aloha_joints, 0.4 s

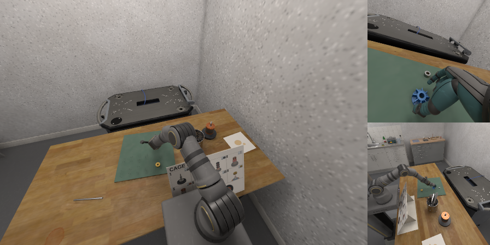R joints -10 64 16 84 66 -26 -24, 610 187 48, 19 33 -92, 87 -49 1, 36, tips 13 6 105, 13 73 105, 5 37 62. Torso joints 592. Base. Camera 18 135 817, 67 -21 -71, -30 -95 0
[-0.170, 1.111, 0.277, 1.469, 1.149, -0.453, -0.425, 0.44, 0.013, 0.006, 0.105, 0.013, 0.073, 0.105, 0.005, 0.037, 0.062, 0.592, 0.000, 0.000, 0.000]

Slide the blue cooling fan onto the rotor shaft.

[-0.178, 1.181, 0.273, 1.420, 1.094, -0.461, -0.379, 0.45, 0.013, 0.006, 0.105, 0.013, 0.073, 0.105, 0.005, 0.037, 0.062, 0.592, 0.000, 0.000, 0.000]
